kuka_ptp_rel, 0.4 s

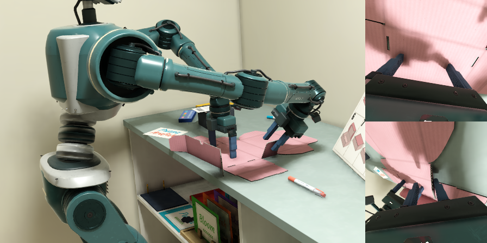R joints 72 19 -83 43 116 -89 8, 531 -107 852, -38 51 -77, 7 -82 -57, 38. L joints 96 8 -125 92 96 -56 84, 421 16 815, 0 0 -100, 7 -100 0, 110. Torso joints 392. Base. Camera -323 -1408 1338, 38 89 -25, 91 -41 -8

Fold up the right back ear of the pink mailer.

R: PTP_REL {A1 -0.53, A2 -0.25, A3 0.10, A4 -2.46, A5 -0.33, A6 -0.71, A7 -2.03}
R: GRIP(12.4)
L: GRIP(110.0)
